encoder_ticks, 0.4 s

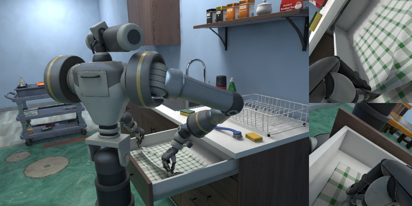R joints 61 52 -110 107 100 -52 -83, 269 -169 821, -12 -11 -99, -61 80 -1, 0, tips 13 31 105, 21 39 104, 5 38 105, -8 36 47, -18 35 43. L joints 72 37 -115 97 22 -42 61, 513 106 835, 8 19 -98, -81 59 4, 0, tips 12 -34 105, 20 -39 105, 6 -41 107, -9 -36 47, -18 -35 42. Torso joints 323. Camera -672 -493 1425, 90 37 -25, 36 -93 -6
2747,2645,799,3266,3183,1451,1108,0,13,31,105,21,39,104,5,38,105,-8,36,47,-18,35,43,2867,2463,740,3155,2294,1574,2745,0,12,-34,105,20,-39,105,6,-41,107,-9,-36,47,-18,-35,42,323

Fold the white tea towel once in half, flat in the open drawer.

2717,2612,789,3259,3154,1476,1130,0,16,63,88,15,26,97,3,25,96,-8,36,47,-18,35,43,2835,2475,736,3146,2268,1570,2749,0,17,-66,88,14,-26,98,3,-26,96,-9,-35,47,-18,-35,42,323
